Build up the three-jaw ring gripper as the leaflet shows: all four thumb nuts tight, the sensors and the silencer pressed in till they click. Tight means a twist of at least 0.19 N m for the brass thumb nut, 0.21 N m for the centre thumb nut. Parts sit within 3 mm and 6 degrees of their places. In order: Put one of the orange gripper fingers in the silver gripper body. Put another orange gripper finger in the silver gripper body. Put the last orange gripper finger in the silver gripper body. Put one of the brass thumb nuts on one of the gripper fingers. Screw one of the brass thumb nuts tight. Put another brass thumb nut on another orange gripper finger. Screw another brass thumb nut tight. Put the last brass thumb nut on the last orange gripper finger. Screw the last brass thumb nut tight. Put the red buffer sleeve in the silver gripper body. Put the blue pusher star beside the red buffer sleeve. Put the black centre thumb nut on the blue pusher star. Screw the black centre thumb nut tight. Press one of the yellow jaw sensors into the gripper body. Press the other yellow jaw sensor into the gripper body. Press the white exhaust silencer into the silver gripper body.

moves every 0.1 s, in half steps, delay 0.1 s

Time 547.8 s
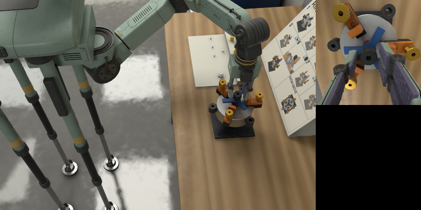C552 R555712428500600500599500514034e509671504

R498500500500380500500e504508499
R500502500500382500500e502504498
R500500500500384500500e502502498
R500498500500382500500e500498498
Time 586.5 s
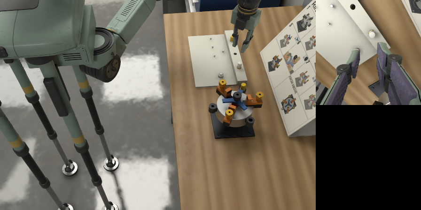C552 R565714490500600500583500444027e489676530

R507534605e470524531
R505532601e472524527
R505532603500502500500e475522524
R506534597e482524519
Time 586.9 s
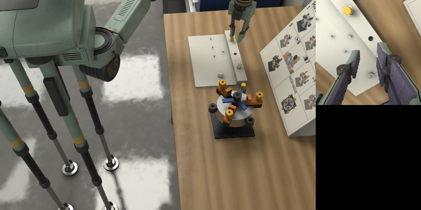C552 R566721511500600500583500444027e483681536

R507538591e483524517
R505540568
R502540541
R501530514
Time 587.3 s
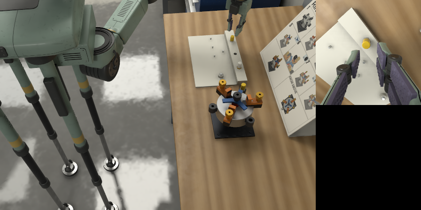C552 R567729528500600499582500443027e480686540

hold
R500502500
hold
hold
R500518500
